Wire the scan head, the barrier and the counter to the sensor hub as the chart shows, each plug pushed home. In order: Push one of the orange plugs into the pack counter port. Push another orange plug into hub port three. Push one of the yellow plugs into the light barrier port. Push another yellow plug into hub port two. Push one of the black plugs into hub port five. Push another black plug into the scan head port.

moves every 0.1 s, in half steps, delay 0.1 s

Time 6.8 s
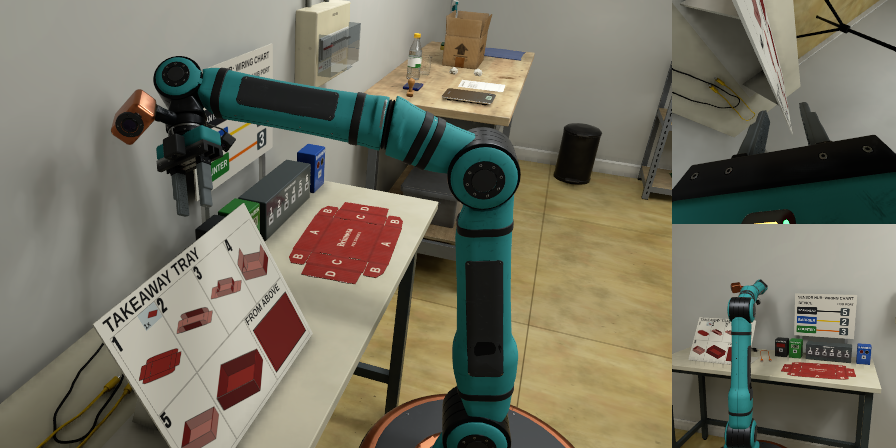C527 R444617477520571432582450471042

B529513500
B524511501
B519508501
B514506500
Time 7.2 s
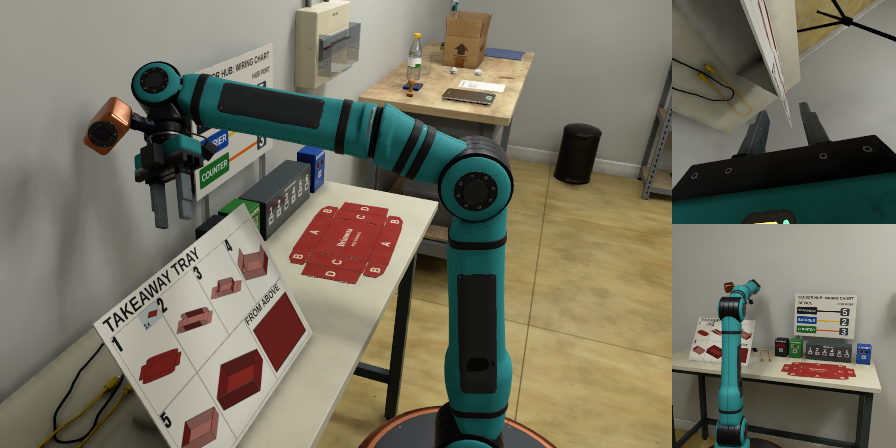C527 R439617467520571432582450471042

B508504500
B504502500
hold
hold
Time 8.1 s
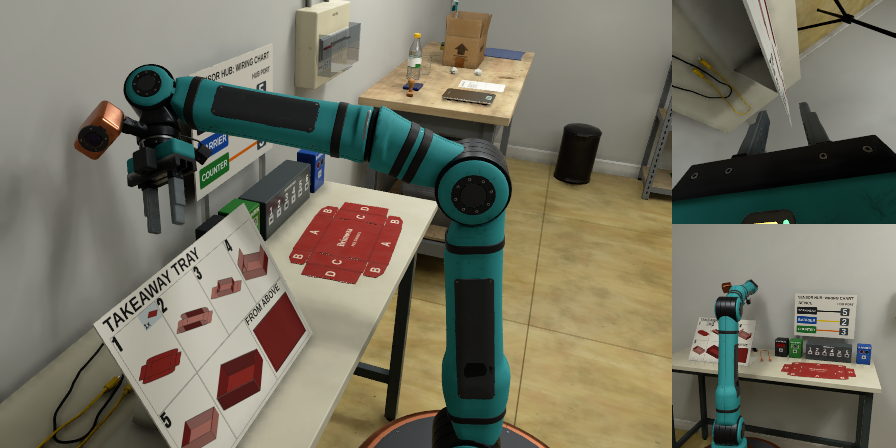C527 R438618464520571432582450471042

R522538497
R525544496
R525546496
R524548498
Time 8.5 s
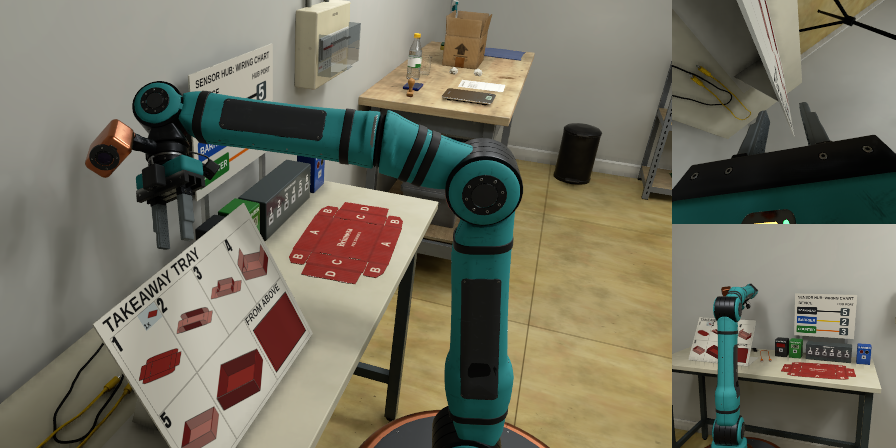C527 R442625464520571432582450472042

R524546498500502500500
R522538497
R520530497
R511518498503500500500
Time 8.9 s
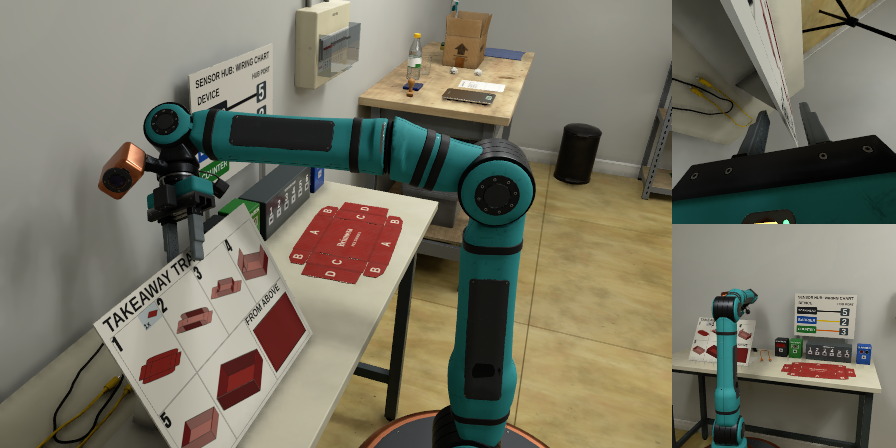C527 R445633463519570432581450471042

hold
hold
R503498500500500500460
R504498501500500500460
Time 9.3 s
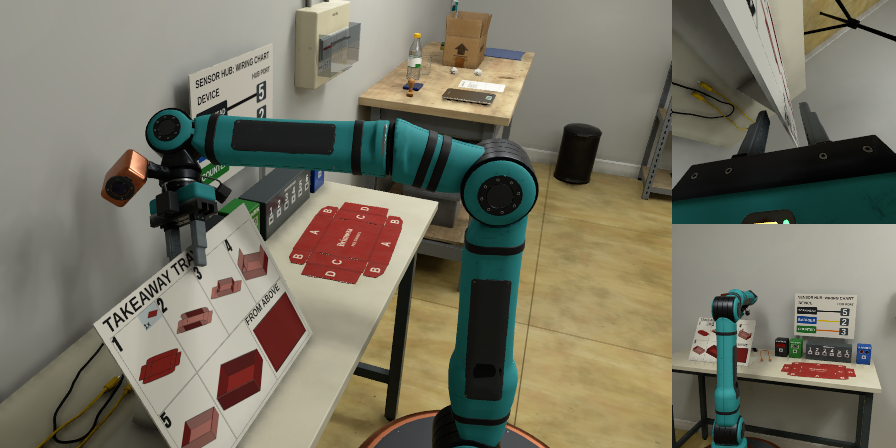C527 R446635463519571433581450470042

R504498501500500500460
hold
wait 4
R501486498
R503474492499502502500
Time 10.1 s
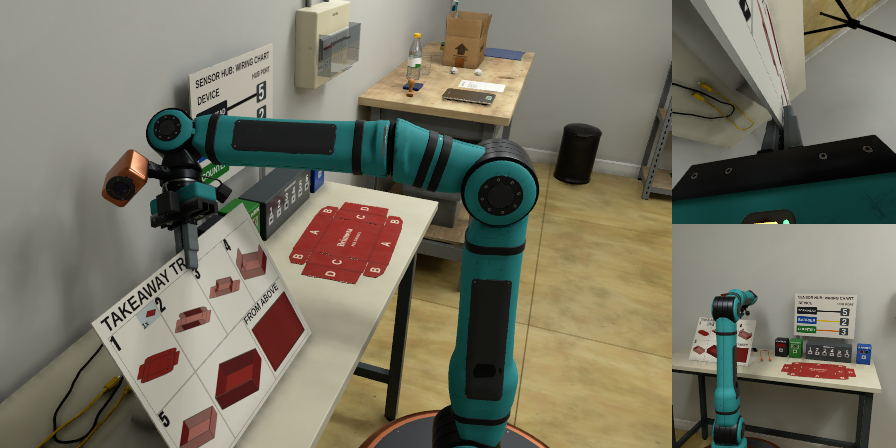C527 R446635463519571433581450470003

R504464471499506502500
R509460444500514500500
R512468414500520500500
R514480395498524499500
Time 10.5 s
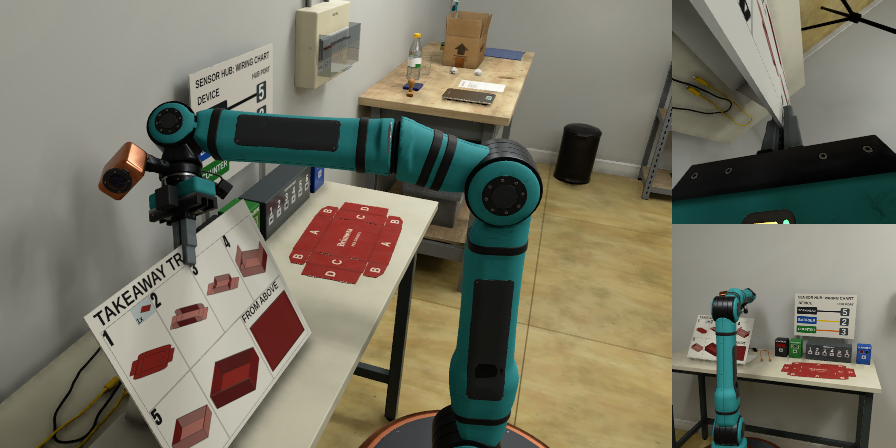C527 R446631459516571432580450467003

R512490384498526499500
R512496381498528499500
R512496381500528500500
R514496381500528500500
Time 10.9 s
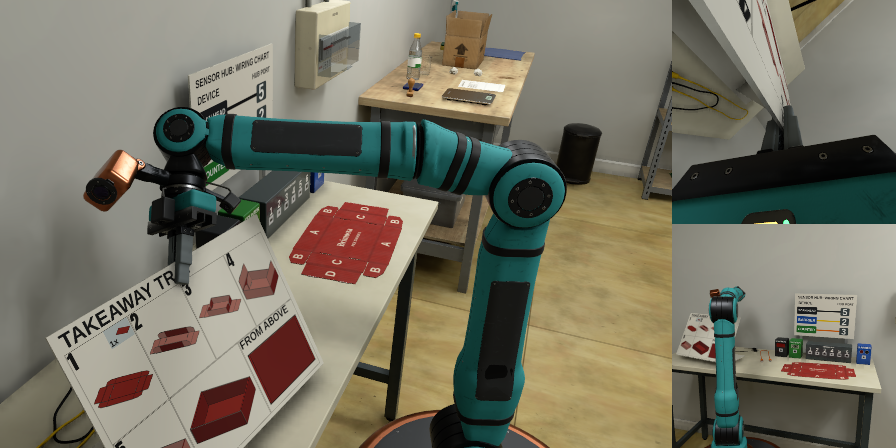C527 R447629439506571430574450455003

R516494382500526500500
R513496382498526499500
R514496385498526499500
R512500391498526499500
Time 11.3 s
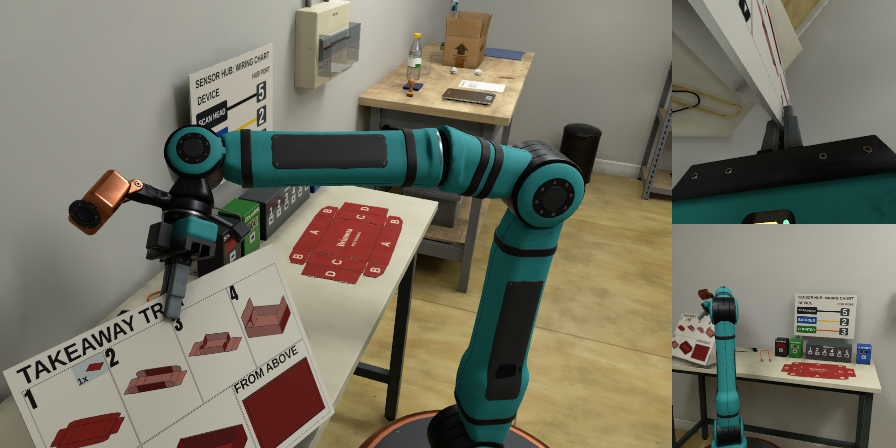C527 R449629418493571430566451443003

R512510411500520500500
R510522433500514500500
R508528463498508499500
R505526484498504499500
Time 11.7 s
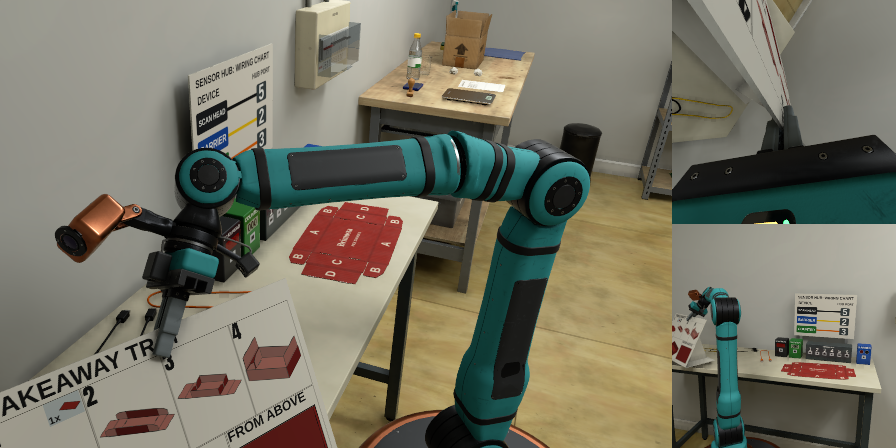C527 R450631402483571432557451434003

R502516497
hold
hold
hold
